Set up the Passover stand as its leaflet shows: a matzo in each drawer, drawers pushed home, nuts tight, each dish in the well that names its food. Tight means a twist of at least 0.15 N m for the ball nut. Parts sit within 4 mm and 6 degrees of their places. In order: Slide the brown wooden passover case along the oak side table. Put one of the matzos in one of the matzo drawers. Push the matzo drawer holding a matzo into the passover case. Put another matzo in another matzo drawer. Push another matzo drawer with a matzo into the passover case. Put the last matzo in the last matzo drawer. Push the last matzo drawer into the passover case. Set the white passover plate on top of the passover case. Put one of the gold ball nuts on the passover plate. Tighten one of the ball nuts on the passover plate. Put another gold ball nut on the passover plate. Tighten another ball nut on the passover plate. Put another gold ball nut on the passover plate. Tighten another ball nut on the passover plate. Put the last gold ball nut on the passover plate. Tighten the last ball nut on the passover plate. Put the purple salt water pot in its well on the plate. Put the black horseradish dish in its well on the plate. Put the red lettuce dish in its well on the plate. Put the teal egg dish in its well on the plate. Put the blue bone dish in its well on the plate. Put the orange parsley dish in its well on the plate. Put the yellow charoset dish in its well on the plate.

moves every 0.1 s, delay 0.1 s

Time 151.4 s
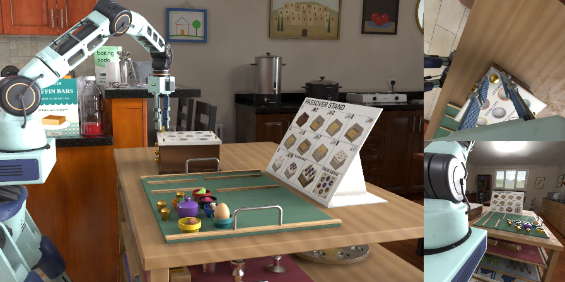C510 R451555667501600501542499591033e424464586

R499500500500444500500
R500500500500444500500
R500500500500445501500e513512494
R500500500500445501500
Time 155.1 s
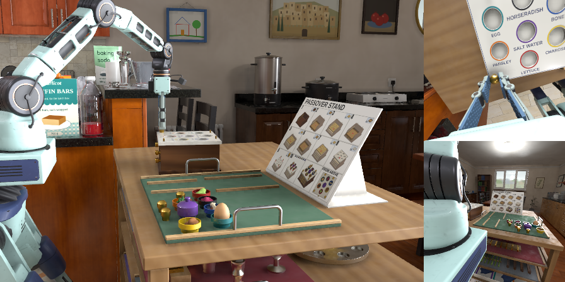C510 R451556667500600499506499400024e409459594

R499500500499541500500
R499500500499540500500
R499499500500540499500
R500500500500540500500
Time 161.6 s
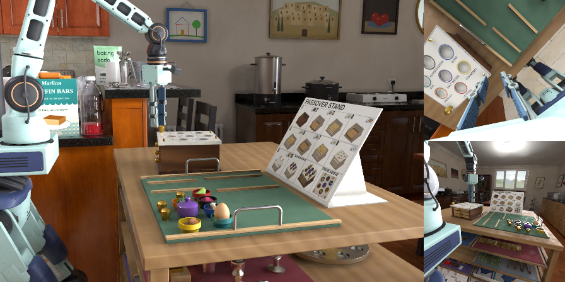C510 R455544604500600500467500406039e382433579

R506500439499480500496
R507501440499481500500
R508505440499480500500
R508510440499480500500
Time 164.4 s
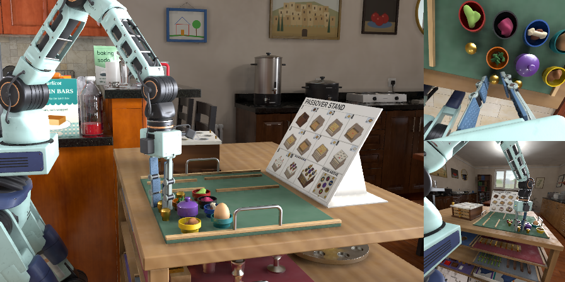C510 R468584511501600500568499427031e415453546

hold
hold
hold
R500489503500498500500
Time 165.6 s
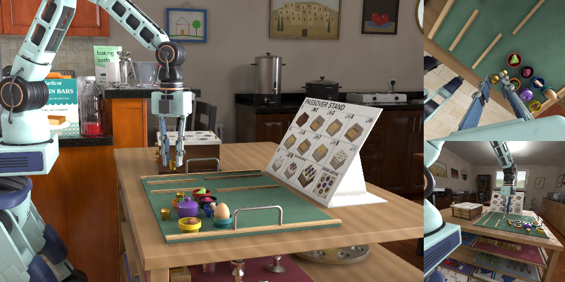C510 R474559544501600499598499479023e402441560

R509475554501471501500
R510479555500470500500
R511482557501467500500
R512487558501465500500
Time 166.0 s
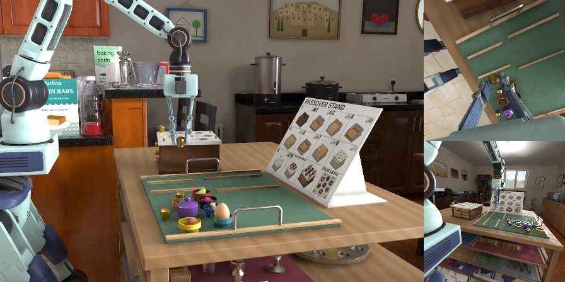C510 R478549568501600500597499526023e400439566

R512492557501464500500
R512496557500463500500
R511498557500463500500
R511500559501463500500
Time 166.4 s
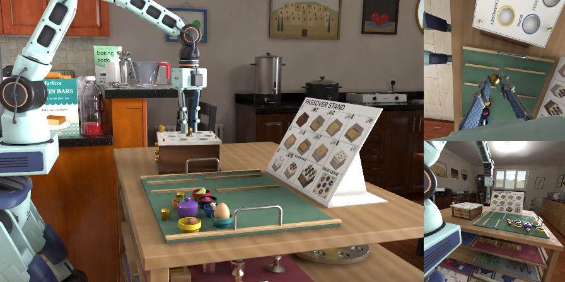C510 R482547590500600500573500568023e404441570

R511501559501464500500
R510501560501467499500e520514520
R510502560501471499500
R510502560501475499500
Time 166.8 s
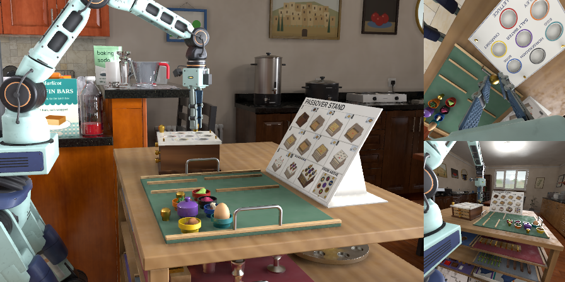C510 R487547616500600500529500596023e412447577

R511503559501478500500
R511504560501482500500
R510505560501485499500
R510505558501486499500
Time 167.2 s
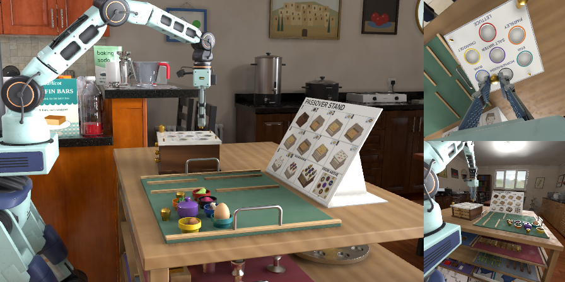C510 R491548642499600501498499600023e422458588

R511505554500487499500
R509505542500490499500
R506503529501493499500
R503500514
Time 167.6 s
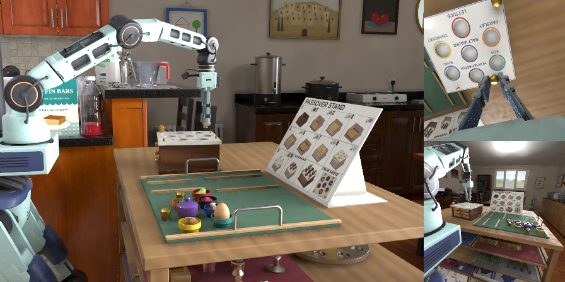C510 R494551663499600500481500598023e429473604

hold
hold
R500499500
R501500501
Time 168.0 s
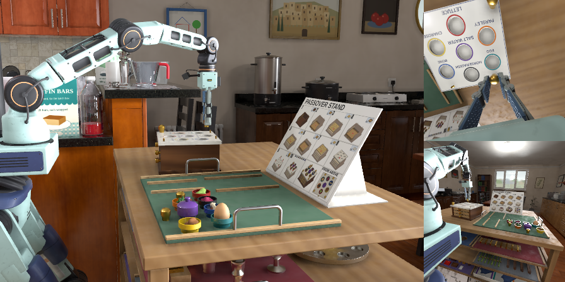C510 R495551665500600501479499598023e430476606

R507503501
R512507501
R509510501
R504509501
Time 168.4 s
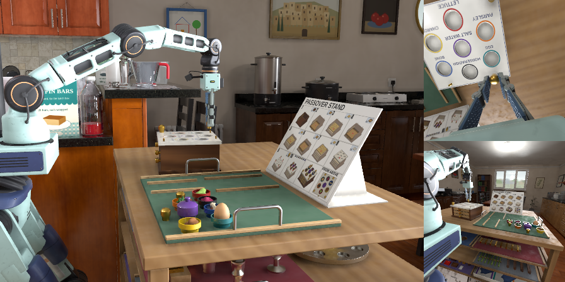C510 R498553666499600501479499598023e432481609

R502505500
hold
hold
R500500500
hold
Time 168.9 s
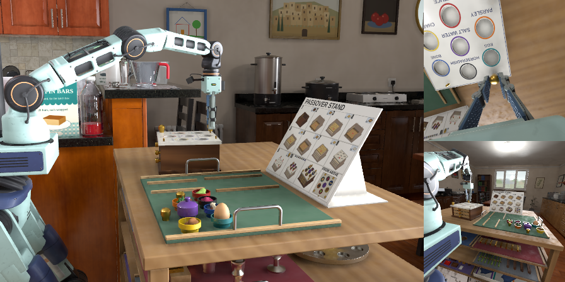C510 R499555666500600501479499598023e432482609

hold
R500502500
R501504500500504500500
R501503500500523500500
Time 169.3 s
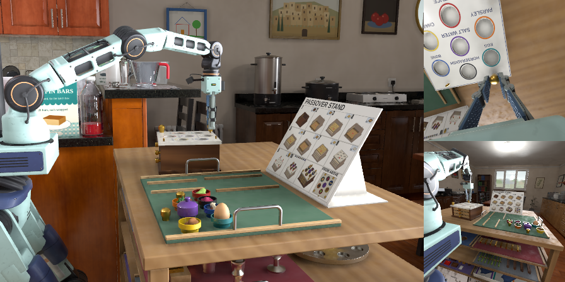C510 R499555666500600501479499598023e432482609

R501501500500543500500
R502500500500553500500
R502500501500555500500
R502500501500556500500
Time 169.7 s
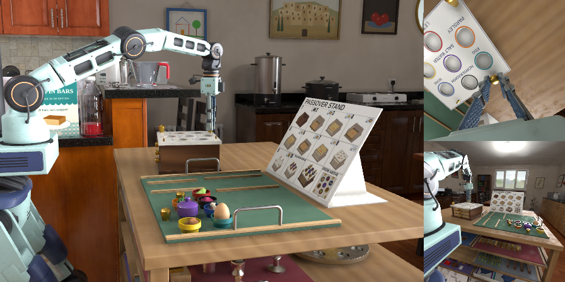C510 R499556666500600501532499595023e431482610

R502500501500556499500
R503500501499556499500
R503500501500556500500
R503500501500556500500
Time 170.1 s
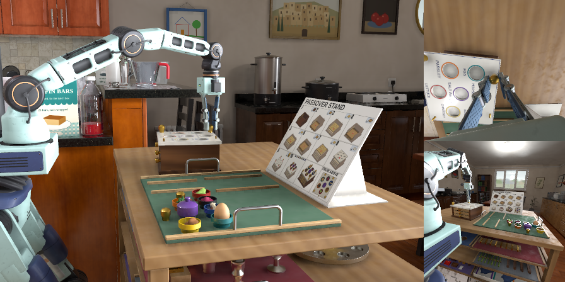C510 R499556665500600500592500540023e430481612

R503500501500556499500
R503500501500556499500
R504500501500556499500
R504500501500555499500
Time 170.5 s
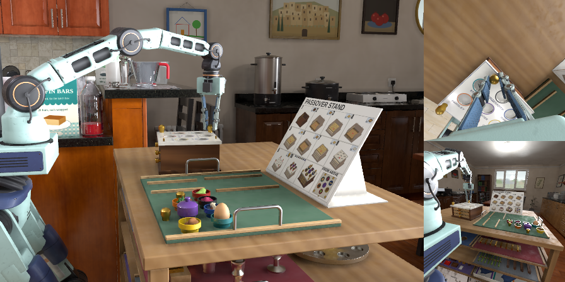C510 R498556665500600500591500459023e428480614

R504500501500556499500
R504500501500556499500
R504500501500556499500
R504500501499556499500
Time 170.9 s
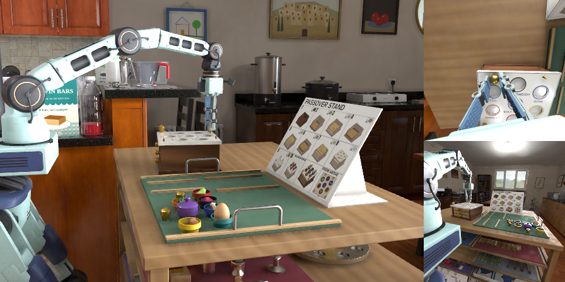C510 R498556665499600499532500405023e427480616

R504500500499556499500
R504500500500556499500
R504500500500556499500
R504500500499556499500
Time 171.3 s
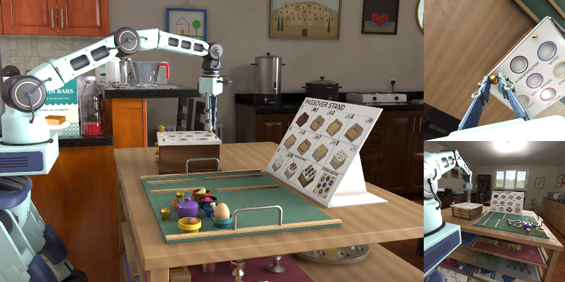C510 R498556666498600500452499412023e425481618

R504500500499556499500
R504500499500555499500
R503500499500555499500
R503500499499555499500
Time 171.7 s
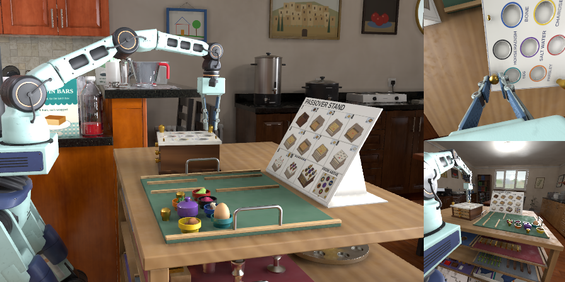C510 R498556666498600501403498477023e424482620

R503500499499552499500
R503500499499533499500
R503500499499509499515
R503500499500480499509
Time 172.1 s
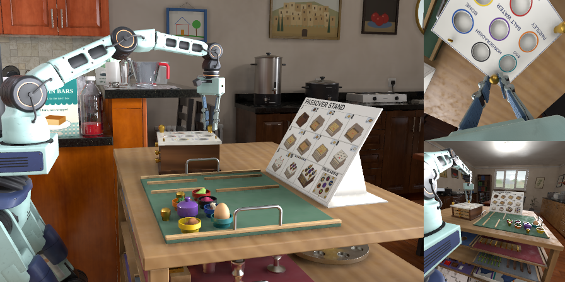C510 R498556666498600501411498545023e423482622

R502500499500458499500
R500500500500448500500
R500499501500447500500
R501500500500447500500
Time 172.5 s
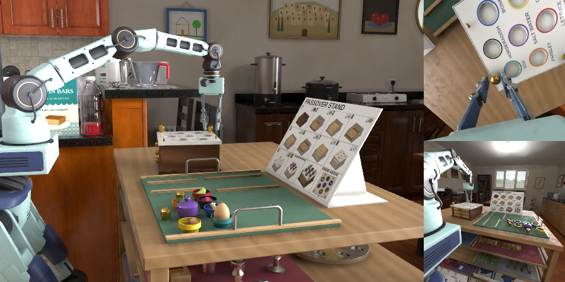C510 R499556666499600500400499495032e424481621

R500500500500447500500
R499500500500446500500
R500500499500447500500
R500500499500447500500
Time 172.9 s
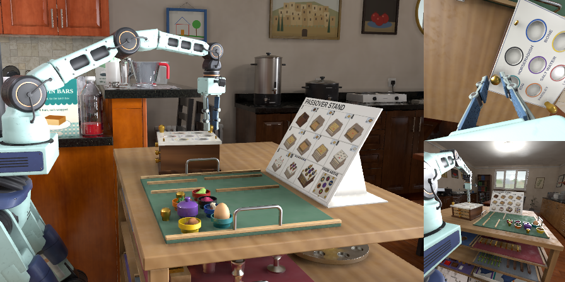C510 R499556666499600499434499425032e425481619

R500500500500447500500
R500500500500447500500
R500500500500447500500
R500501500500447500500
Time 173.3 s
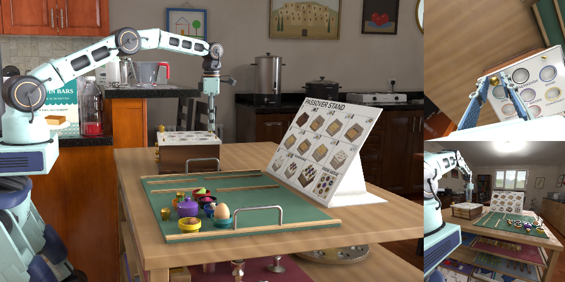C510 R499556665500600499509499400032e426481616

R500501500500447500500
R500500500500447500500
R499500501500447500500
R499500500500447500500
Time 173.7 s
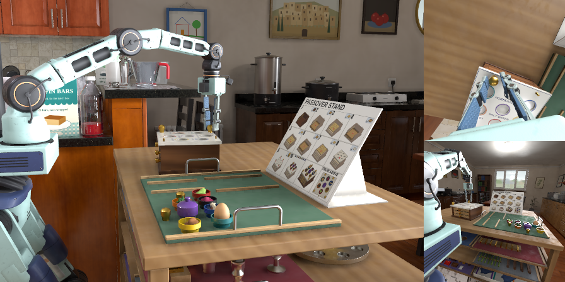C510 R499556665501600500583499445032e428481614

R500500500500446500500
R500499500500447500500
R500500500500447500500
R500500500500447500500
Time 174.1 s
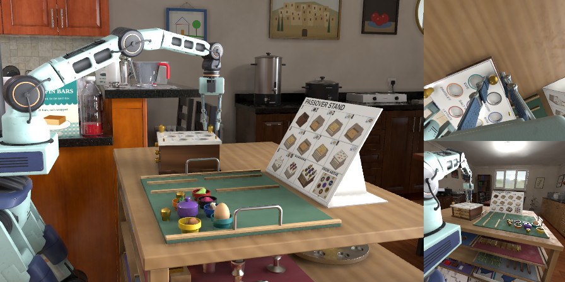C510 R499556666501600500597499523032e430481612

R500500500500447500500
R500500500500447500500
R500500501500447500500
R501499500500448500500
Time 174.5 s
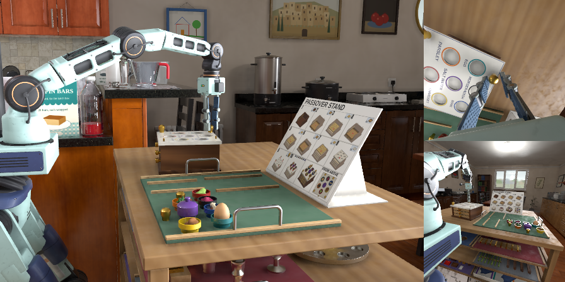C510 R499556666500600501552499586032e431482610

R501499500500450500500
R500500500500469500500
R499501500500489500500
hold
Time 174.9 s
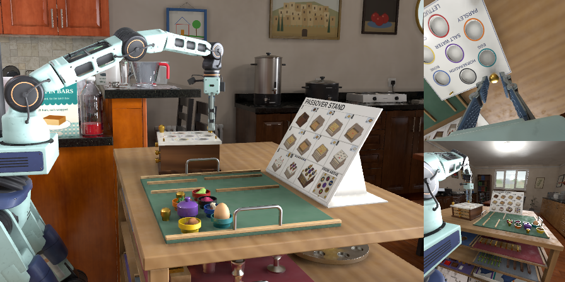C510 R499556666500600501496499600032e432483609

hold
R501500500500500500467
hold
R500500500
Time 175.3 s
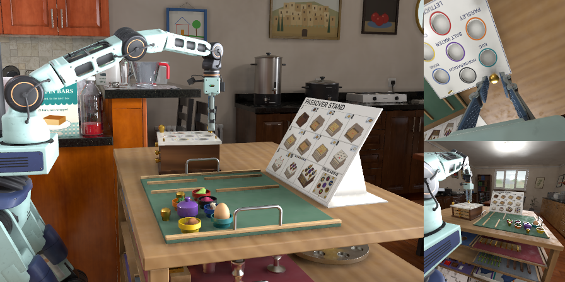C510 R499556666500600501496499600031e432483609

hold
hold
hold
R499500500500504500500
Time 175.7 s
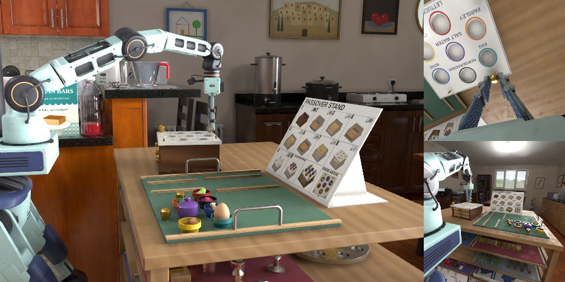C510 R499556666500600501496499600023e432483609

R499500500500523500500
R499500500500543500500
R499500500500552500500
R499500501500552500500
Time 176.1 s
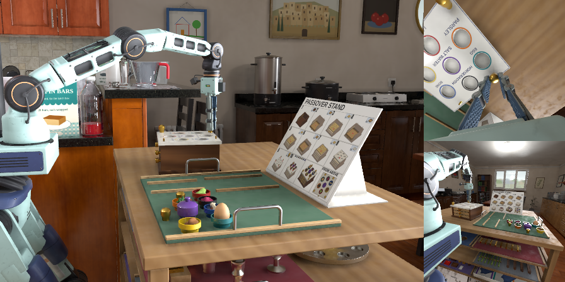C510 R499556665500600501539499592023e431482610

R500500501500553500500
R500500502500554500500
R501500503500553500500
R502500503500552500500
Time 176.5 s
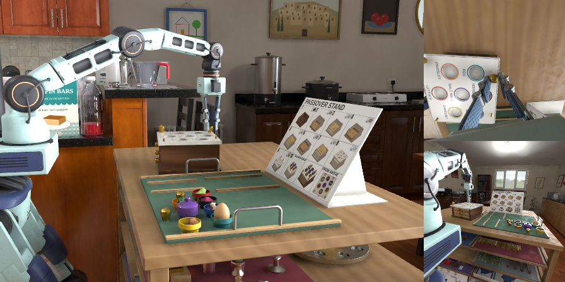C510 R499556665500600500596500527023e430481612

R502500504500553500500
R503500504501553499500
R504500504501554499500
R504500503500554499500
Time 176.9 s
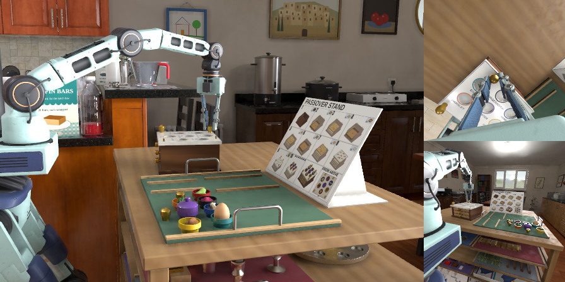C510 R498556665499600499587500450023e428481614

R504500503500554499500
R505500502500553498500
R505500502500553498500
R505500501500554498500
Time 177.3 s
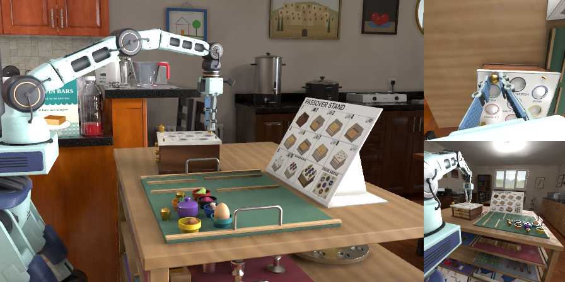C510 R498556665499600499534499406023e427481616

R505500501500554498500
R505499500500554498500
R505499500500553498500
R505499499499554499500
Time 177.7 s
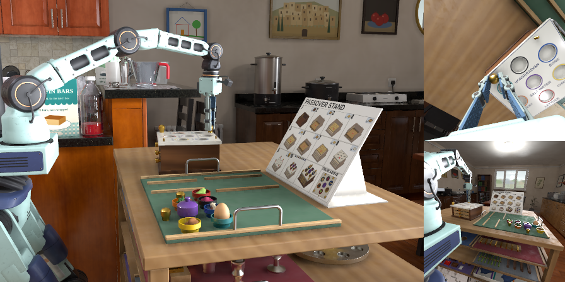C510 R498556666498600500446499416023e425481618

R505499499499553499500
R505499498499553499500
R505499498499554499500
R504499498499553499500
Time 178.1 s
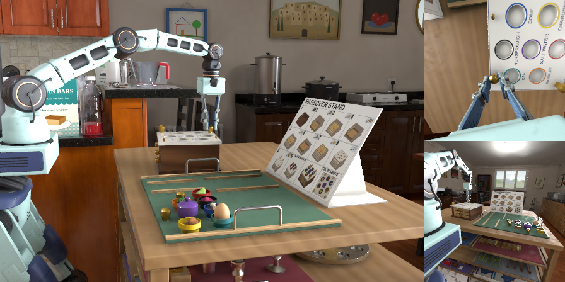C510 R498556666498600501402498480023e424482620

R504499498499553499500
R504499497499550499500
R503499497499531499500
R503499498499508499515
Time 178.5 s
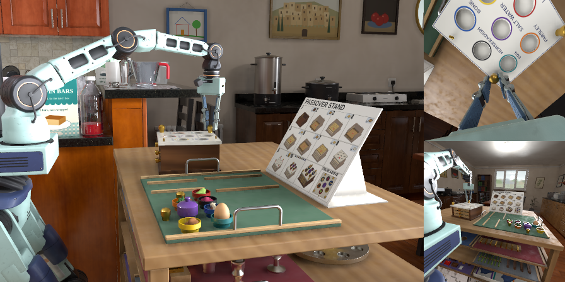C510 R499556666498600502410498545023e423482622

R503499498499480499510
R502499497499458499500
R501500499500448500500
R500500500500446500500
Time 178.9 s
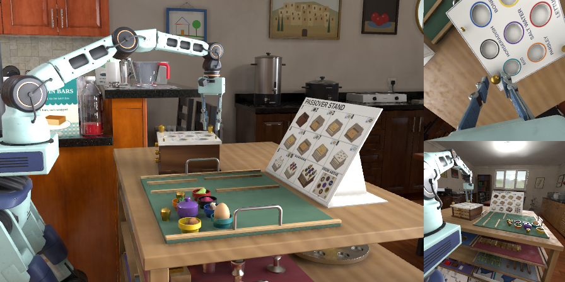C510 R499556665499600500400499506033e424482621

R500500500500447500500
R499500500500447500500
R500500500500447500500
R501500500500447500500
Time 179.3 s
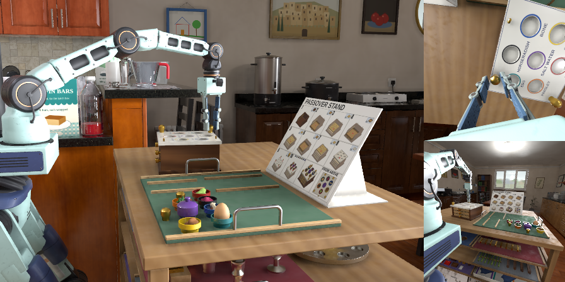C510 R499556665499600499426499433033e425481619

R500500501500447500500
R500500501500447500500
R500500500500448500500
R500500499500448500500
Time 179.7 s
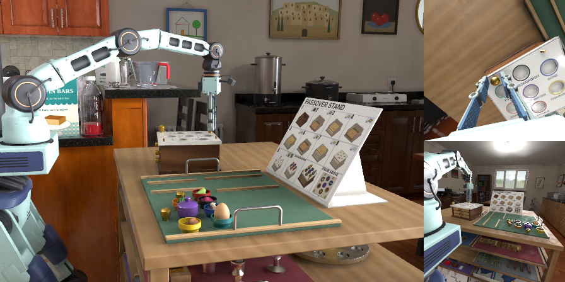C510 R499556666500600499497499400033e426481617

R500500500500448500500
R500500500500447500500
R499501500500448500500
R500500500500447500500
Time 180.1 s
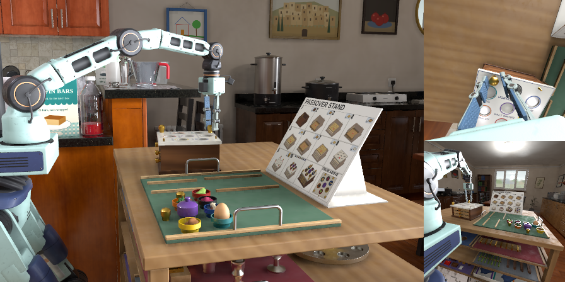C510 R499556665501600499576499434033e428481614

R500499500500447500500
R500500500500448500500
R500500500500448500500
R500500500500448500500
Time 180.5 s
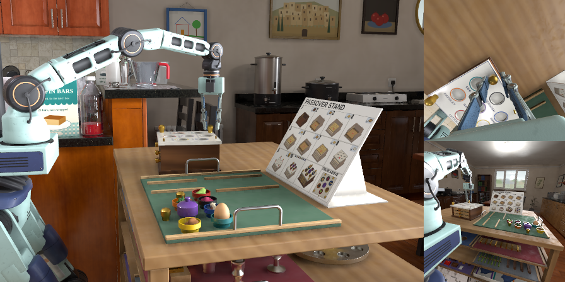C510 R499556665501600500600499499033e429481613

R500500500500447500500
R500500500500447500500
R500500500500447500500
R500500500500447500500
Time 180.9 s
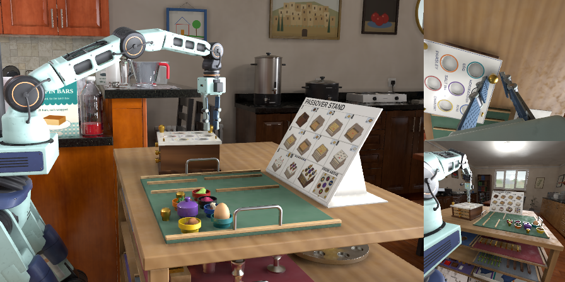C510 R499556666501600501571499571033e431482611

R500500500500448500500
R500500500500451500500
R500501500500470500500
R500501500500489500500
